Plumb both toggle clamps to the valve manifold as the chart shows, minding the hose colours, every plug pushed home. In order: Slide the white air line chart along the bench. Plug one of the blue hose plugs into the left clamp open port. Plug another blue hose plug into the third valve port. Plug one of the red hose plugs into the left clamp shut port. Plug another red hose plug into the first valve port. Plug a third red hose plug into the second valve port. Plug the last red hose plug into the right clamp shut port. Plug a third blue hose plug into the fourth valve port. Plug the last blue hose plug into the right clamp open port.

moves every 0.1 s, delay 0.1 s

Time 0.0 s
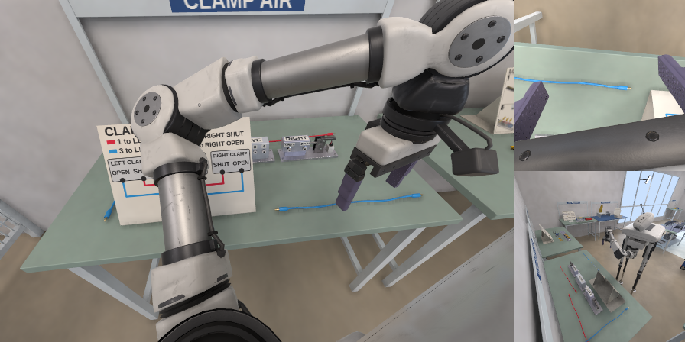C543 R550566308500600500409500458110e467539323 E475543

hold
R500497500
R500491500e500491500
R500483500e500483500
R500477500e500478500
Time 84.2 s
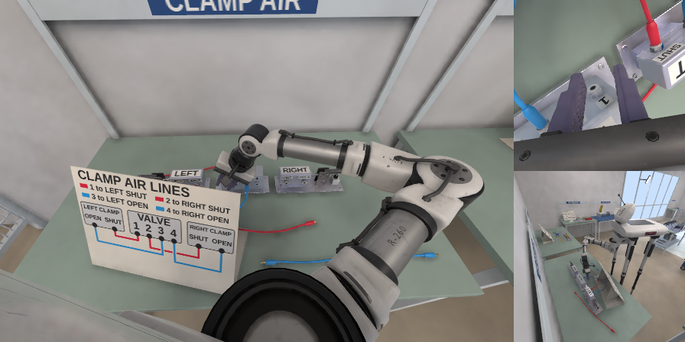C549 R480632349458590509413457523028e582566295 E516549

R558503488495522491500e518478460
R554503485494524492500e513477463
R550503482493525492500e509477466
R547503481492525492500e506479469
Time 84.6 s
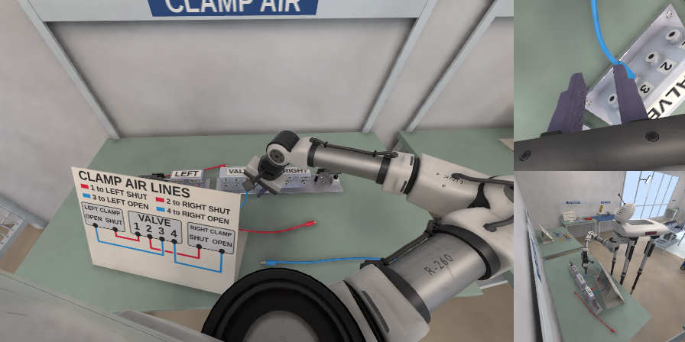C549 R504634343473595514422470555028e589557278 E516549

R545504480491525493500e504481471
R545503479491525493500
R544502479491524494500
R541502479490523496500
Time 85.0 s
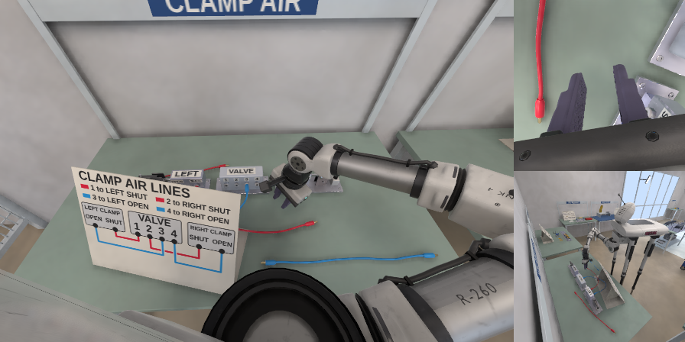C549 R527635333489599507450488586028e590549264 E516549

R537502481491521497500e506506475
R528502486493516498500e506510480
R519502490495511499500
R509501495
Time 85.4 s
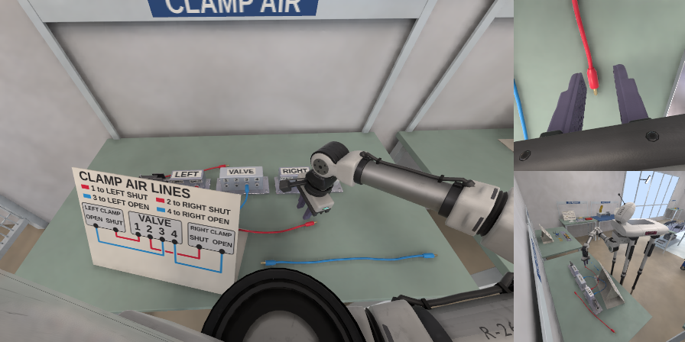C549 R539636327492600500472498596028e592551255 E516549

R503500499
hold
R500500500
R500501500
R504509500500501500500
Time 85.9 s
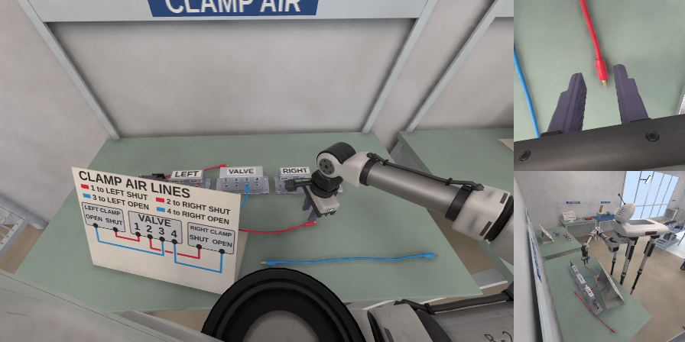C549 R540636326493600498474500597028e592551255 E516549

R508520501
R511530502
R511534502
R507530501500500499500e502514506
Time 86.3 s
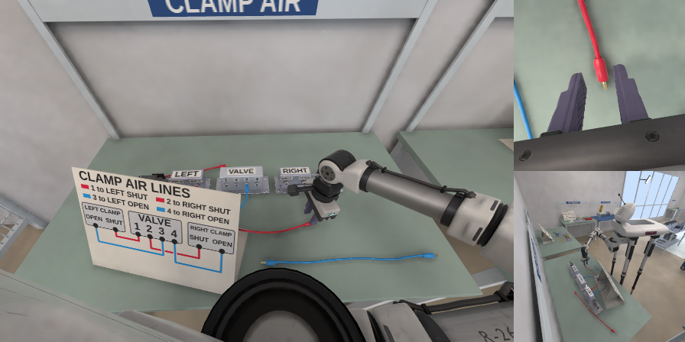C549 R544646326493600498475500597028e594558255 E516549

R503522500e501509506
R500511500e501505503
R500503500e500501500
hold
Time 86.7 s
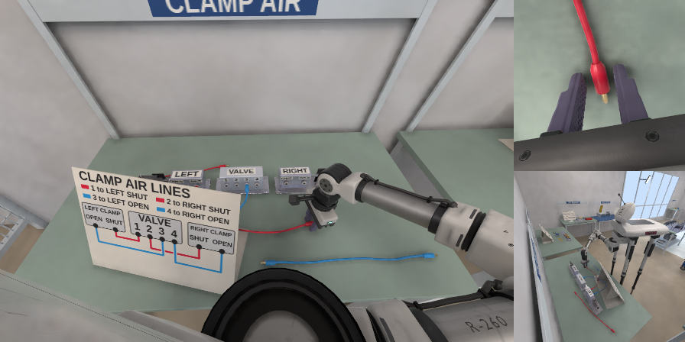C549 R545654326493600498475500597028e594561257 E516549

R500500500
R500500500500500500472
hold
hold
hold
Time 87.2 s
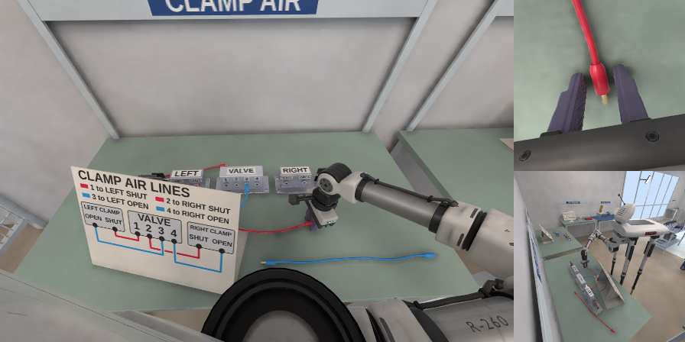C549 R545653326493600498475500597028e594560257 E516549

hold
hold
hold
hold
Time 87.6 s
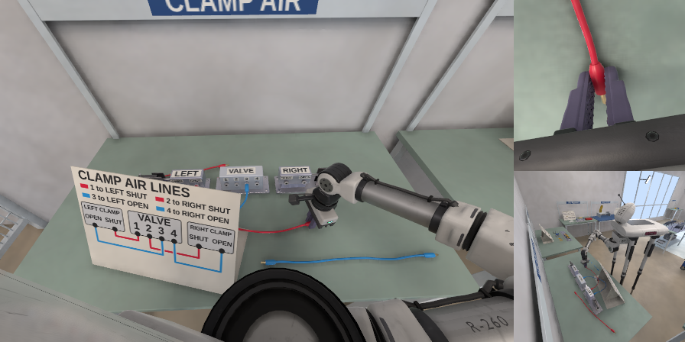C549 R545653326493600498475500597012e594560257 E516549

R500490500
R499479500
R495468501500498500500
R488463503500494500500e496479502
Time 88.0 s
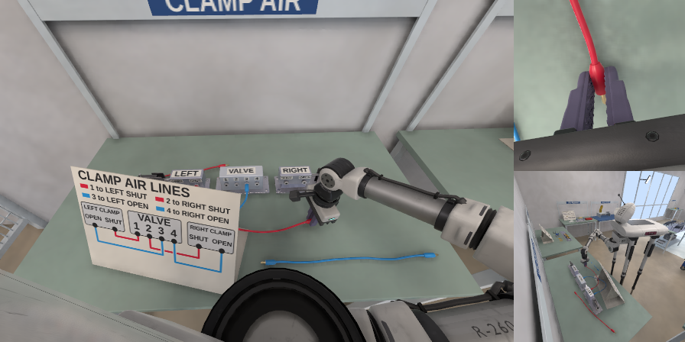C549 R544643327494600499473500596012e593556256 E516549

R474470507500486500500e495483517
R461481510499479500500e494492533
R455490512499476500500e492499542
R454495513500475500500e489502545
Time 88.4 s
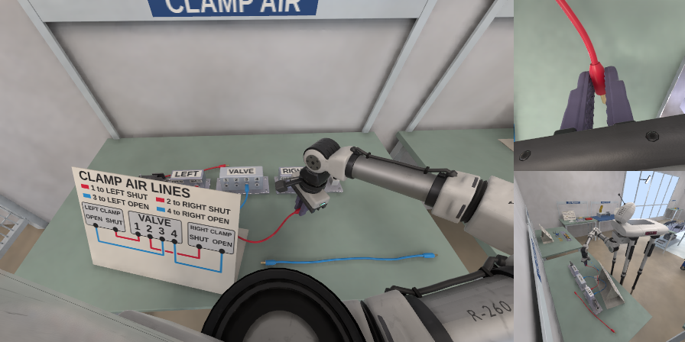C549 R530635331495600496448501586012e590552268 E516549

R454497512500474501500e487504546
R454497512500474501500e484504547
R454499512500475501500e480505547
R454501512500475500500e476506547
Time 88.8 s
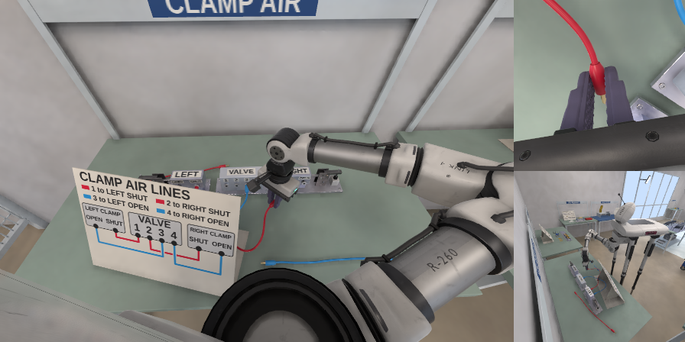C549 R509635336496600494419500559012e583554289 E516549

R454501512500475500500e472507546
R453500513501475501500e469506544
R453499513501475501500e466506541
R455499513500475500500e464506539
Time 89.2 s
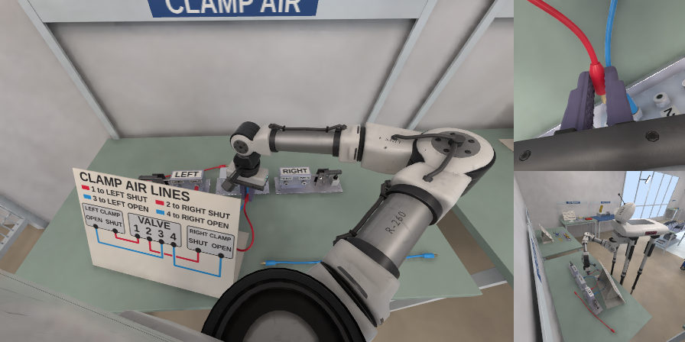C549 R489635342498600493403500524012e570556309 E516549

R460505513500478500500e466509533
R468512512501482501500
R481516509501489501500
R492515506500496500500
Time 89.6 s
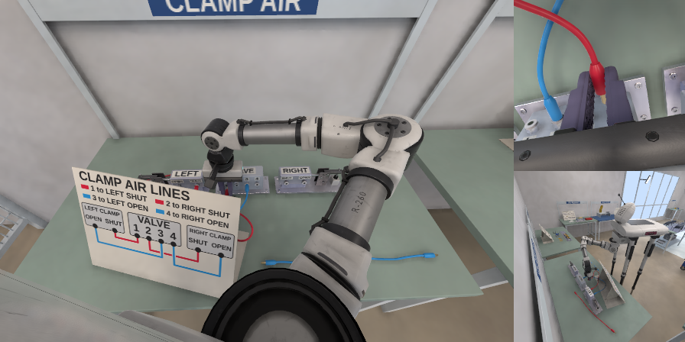C549 R475640347500600493400500497012e558561320 E516549

R498510502
hold
R500500500
hold
hold
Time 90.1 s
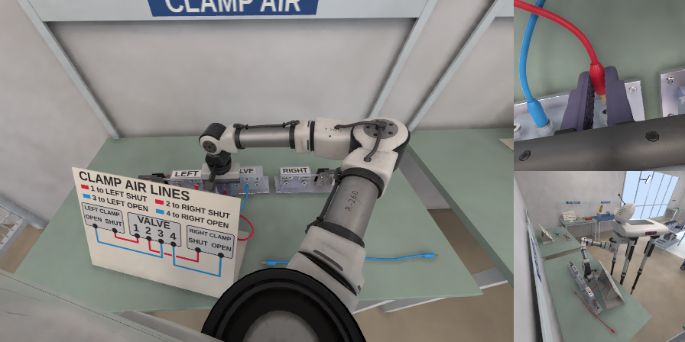C549 R475641348500600493400500497012e557562321 E516549

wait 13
R500501502
R500501504
R500501505
R500500506
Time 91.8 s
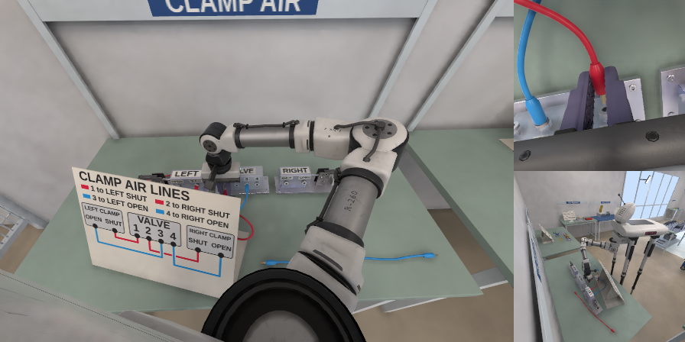C549 R475642349500600493400500497012e557563321 E516549

R500499508
R499499509
R499500509
R499500510
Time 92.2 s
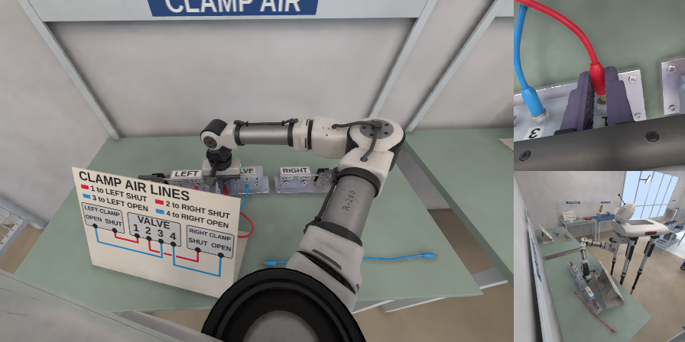C549 R475641353500600492400500497012e556563323 E516549

R499500511
R498501513e497498502
R498501512
R498501507
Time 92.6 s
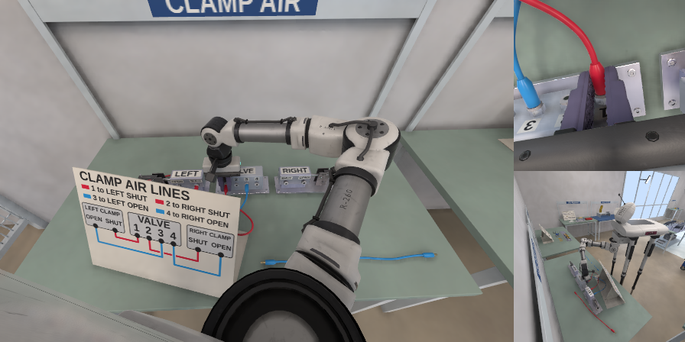C549 R475642354501600491400500497012e554564324 E516549

R499501503
R499501498
R499501497
hold
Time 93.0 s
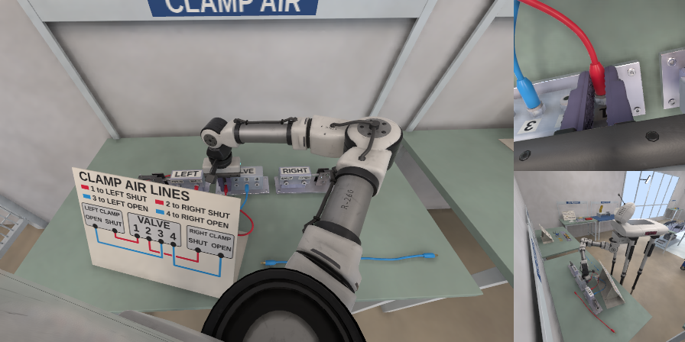C549 R475642354500600493400500497012e555563322 E516549

hold
R499500497499500500516
hold
hold
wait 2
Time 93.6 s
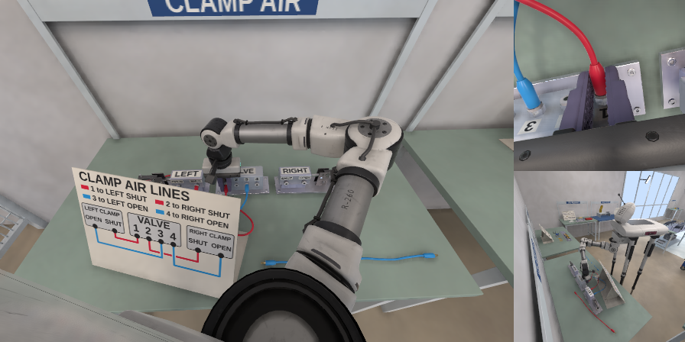C549 R474642353500600493400500497028e555563323 E516549

hold
hold
hold
R500491500
R500481501
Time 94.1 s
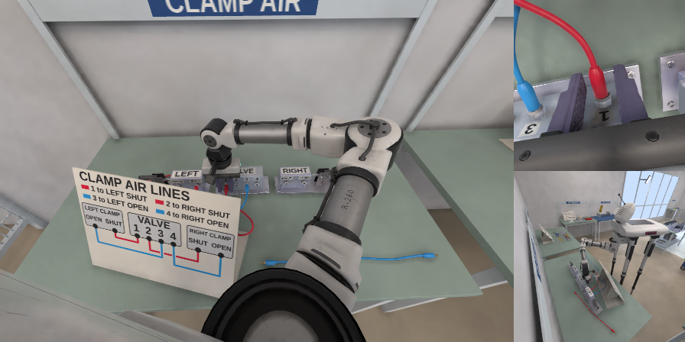C549 R475639353500600493400500497028e555563322 E516549

R499472505501504500500e500484497
R497468509501510500500e497481498
R494476515501517500500e493486501
R492487520501522500500e489493505
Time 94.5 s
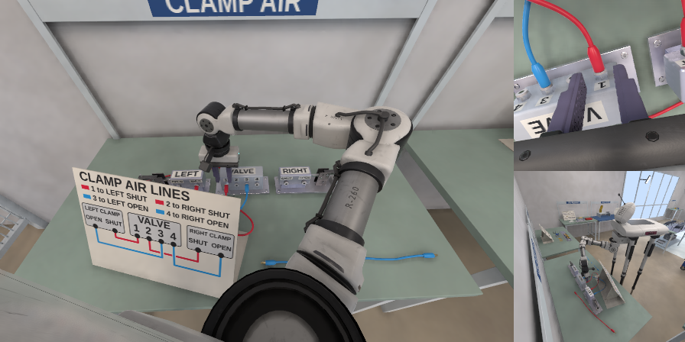C549 R473628358499600494401500516028e554556322 E516549

R491495523501525500500e487496507
R490498523501526500500e486497508
R491499523501526500500e485498508
R491500523501525499500
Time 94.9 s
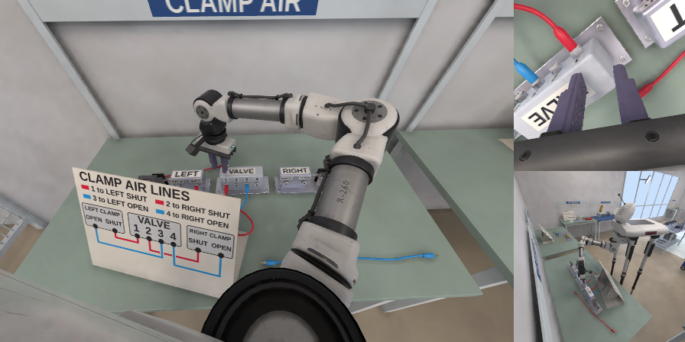C549 R469627367498600496412500548028e548555325 E516549

R492501523501525499500
R492501523502525499500
R492500523502525499500e484498507
R492500524501526499500e482497507
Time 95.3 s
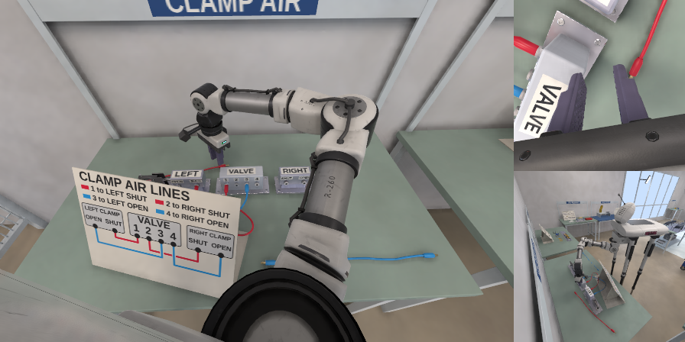C549 R466627377498600498437500578028e541555329 E516549

R492503524501526499500e482500507
R492506523501525499500e482503507
R494511521501522499500
R495515518501519499500
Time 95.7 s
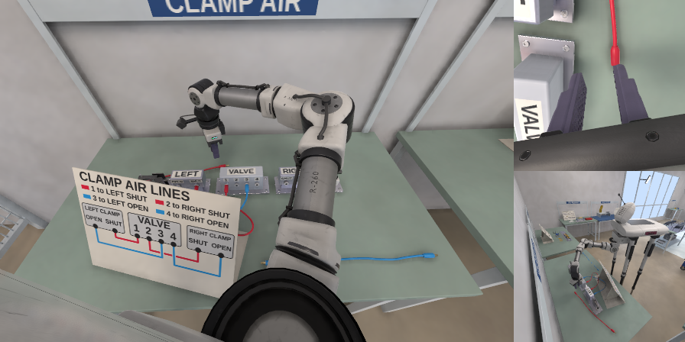C549 R463630387499600499470501595028e533556332 E516549

R496517513501514499500
R498515508501508500500
R499509503500504500500
R500503501500501500500
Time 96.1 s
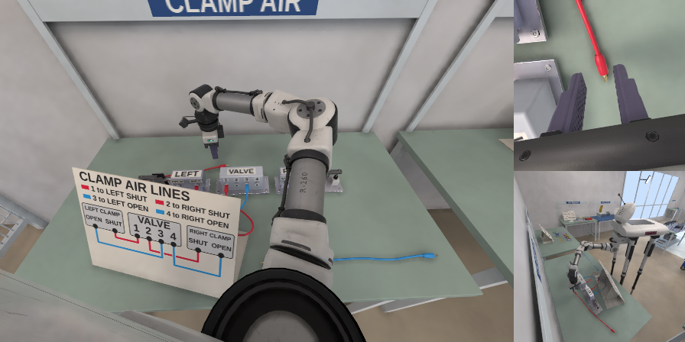C549 R461636391500600500485500599028e529560334 E516549

hold
hold
R504510500500498500500
R508521500500497500500e504508500
R510531500500496500500e505512500
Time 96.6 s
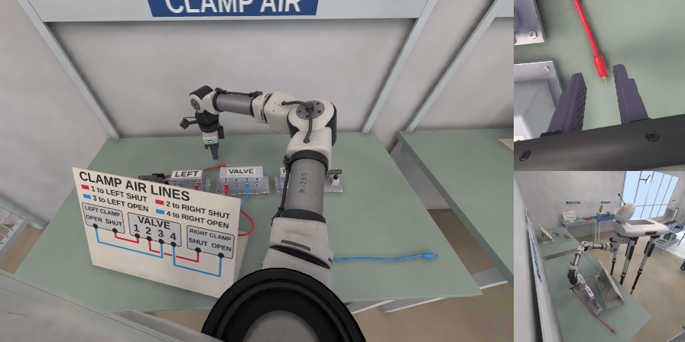C549 R463640391500600500482500598028e530562334 E516549

R510534500500496500500e505516501
R507530500
R503523500501499500500
R500512499
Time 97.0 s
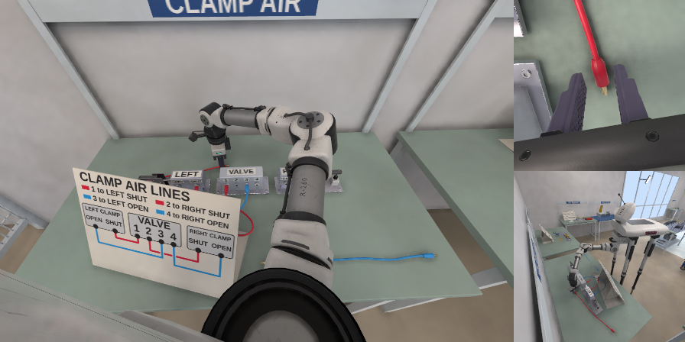C549 R466653391500600500479500598028e531569334 E516549

R499503500
hold
hold
R500500500500500500472
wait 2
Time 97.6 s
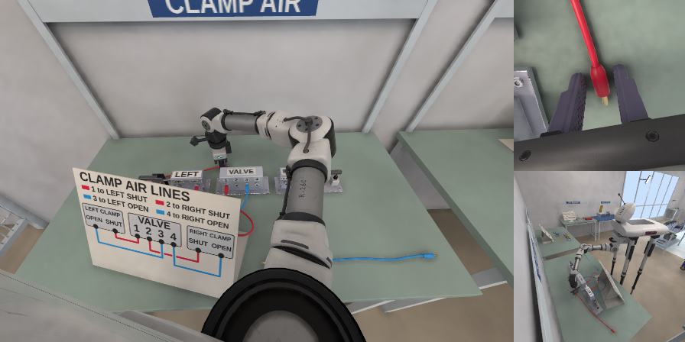C549 R466654391500600500478500598028e531569335 E516549

hold
hold
hold
hold
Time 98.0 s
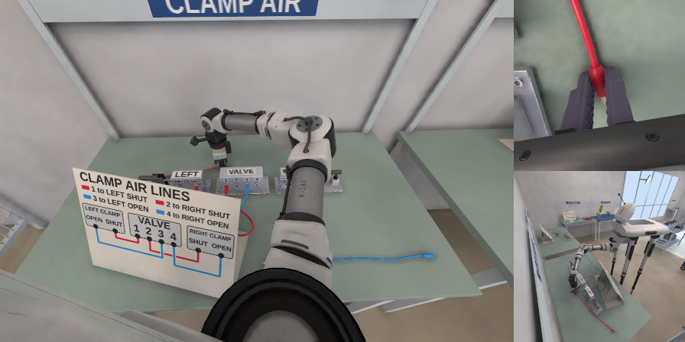C549 R466654391500600500478500598012e531569335 E516549

hold
hold
hold
R500490500
R501477501
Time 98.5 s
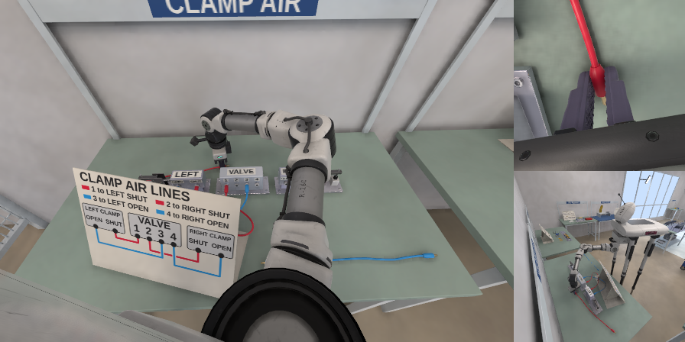C549 R466653391500600500478500598012e532569334 E516549

R500464504501500500500e502480497
R500455507502500501500e502475496
R498445512504499502500e502473495
R498440517505499503500e501473494
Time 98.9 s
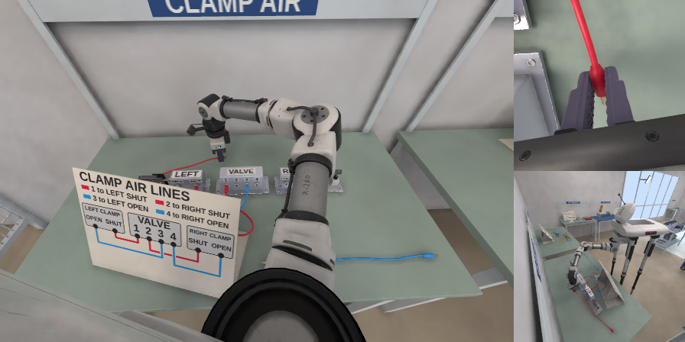C549 R466637393499600503478497598012e533558333 E516549

R497438519506499503500e498473494
R496439519507499503500e496475494
R495439519507499503500e494477495
R495440518506498504500
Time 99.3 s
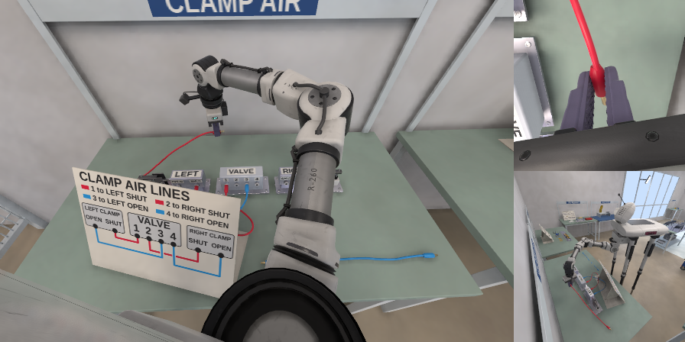C549 R464606403494599514477485596012e531547330 E516549

R497446516506499503500e495490498
R499455514505500502500
R500467511504500502500
R499477507503499502500e497498500
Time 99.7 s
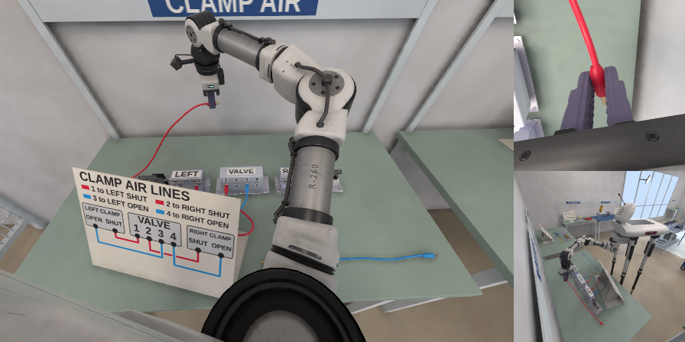C549 R463587408490597520476478595012e529543329 E516549

R499488503e498502501
hold
hold
hold
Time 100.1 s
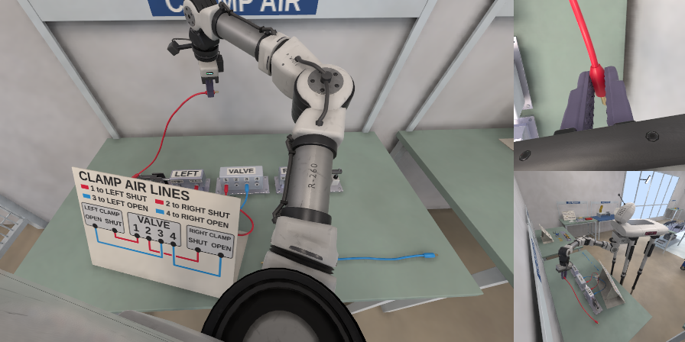C549 R463583409489597522476476594012e528543330 E516549

hold
hold
hold
hold
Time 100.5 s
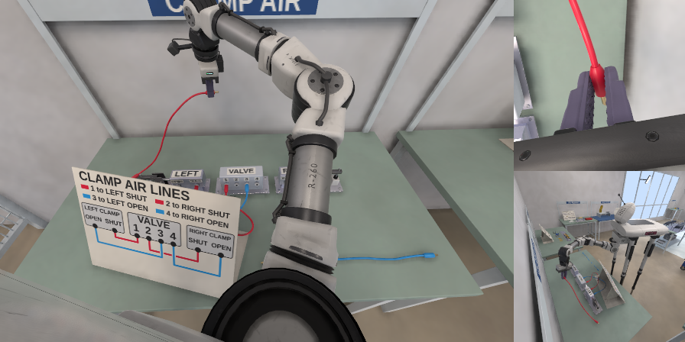C549 R463583409489597522476476594012e528543330 E516549

hold
hold
hold
hold
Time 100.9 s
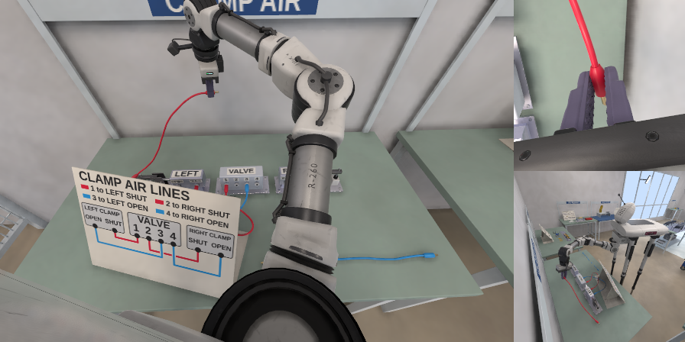C549 R463583409489597522476476594012e528543330 E516549

hold
hold
hold
hold
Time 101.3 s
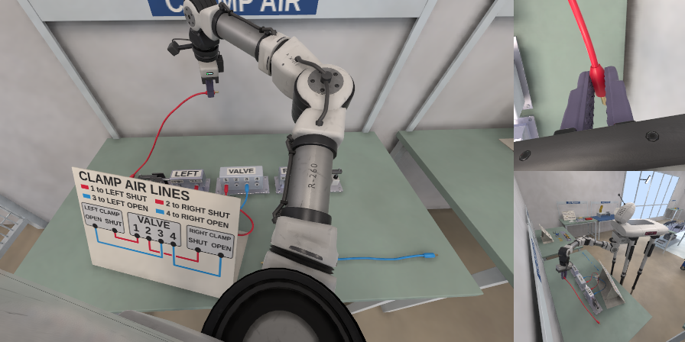C549 R463583409489597522476476594012e528543330 E516549

hold
hold
hold
hold
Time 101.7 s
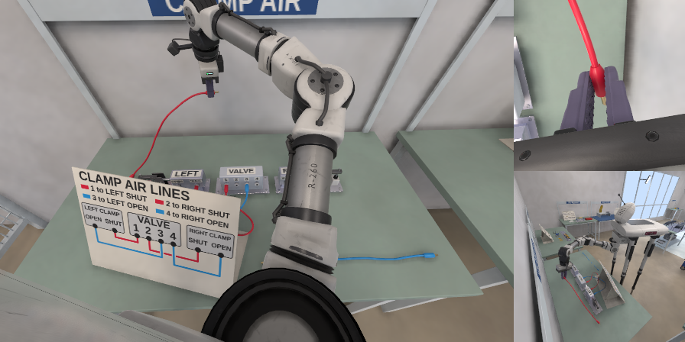C549 R463583409489597522476476594012e528543330 E516549

R503490500502498499500
R505478500504494497500e501495498
R508464501506490495500e501494498
R509456502508488495500e501494498
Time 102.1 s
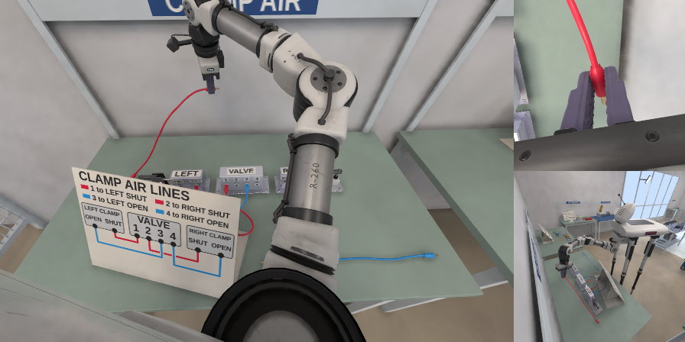C549 R465576409490596525469473591012e529541329 E516549

R511449503510487495500e501488494
R512445504511485494500e499486494
R512442502511484495500e500486494
R512443500511484496500e503485492
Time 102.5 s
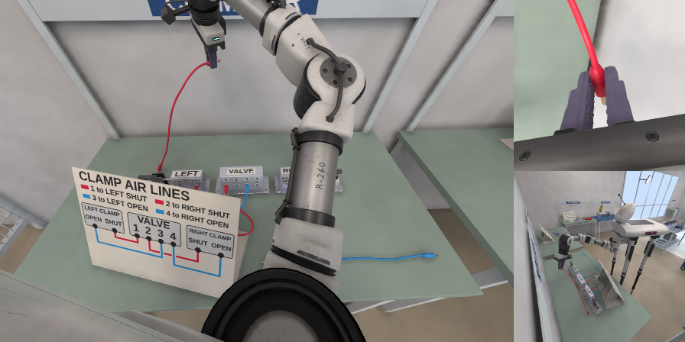C549 R470550411490592539446462575012e529536326 E516549

R513443501512483496500e502488493
R514442501512483496500
R517444497511481497500
R521446491511479496500e508490491
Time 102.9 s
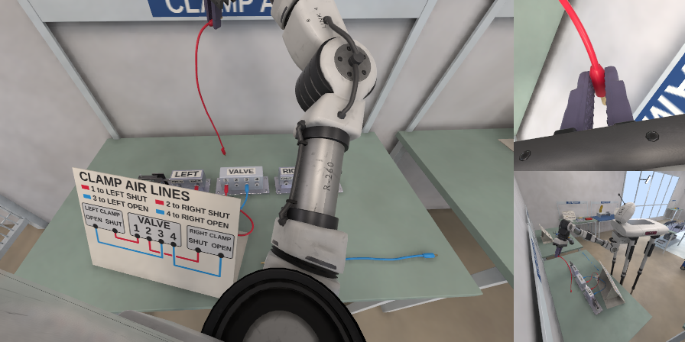C549 R476528411485585550429456554012e530530322 E516549

R527454484509477495500
R532463478507477493500
R535475472505478492500
R538487468503479491500
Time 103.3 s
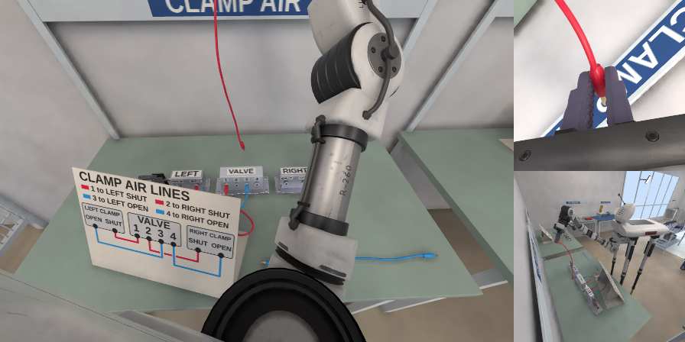C549 R488509402474580553412458520012e538527317 E516549

R542499467501480489500e535504484
R543507466501481488500e539505479
R543511463501483488500e541509476
R543514461502484488500e541514476
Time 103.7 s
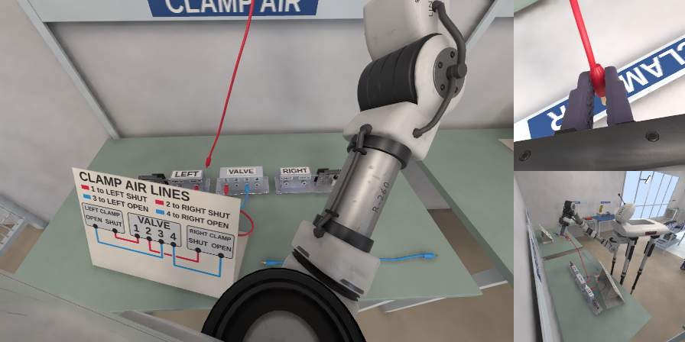C549 R506509388472583549404473492012e555530308 E516549

R543514461503484487500e539517476
R544514462504484488500e538514469
R545513463504484489500e539509458
R545512462505484489500e538508452
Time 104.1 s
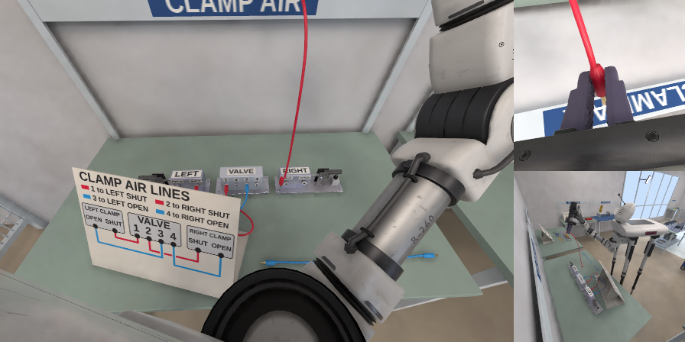C549 R528515369476585548407494465012e573536294 E516549

R544512462507484490500e535510448
R542513463508484491500e530516449
R539514464508485492500e526517448
R534517465508485492500e522519448
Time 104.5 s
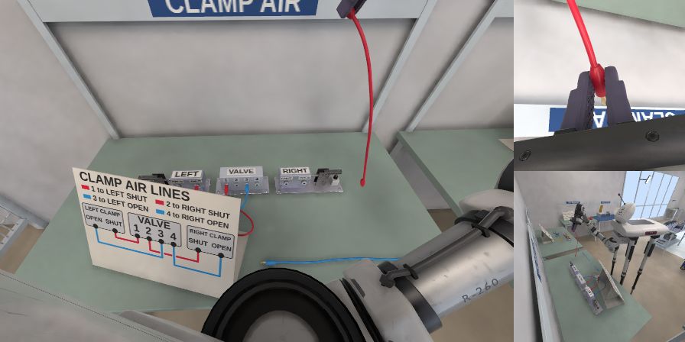C549 R544520354477582552416510446012e587542271 E516549

R524524467507483492500e518523451
R512533471505483493500e515530464
R489542481501486493500e511529483
R468547491498489492500e505522499
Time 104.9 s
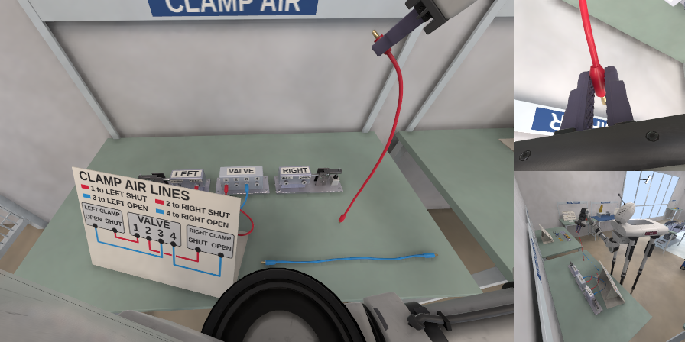C549 R552532341473580554433525430012e593555255 E516549

R456546501494492493500e500509512
R452543507492495494500e497498521
R452541509492497494500e495492525
R454543508492498494500e493492527
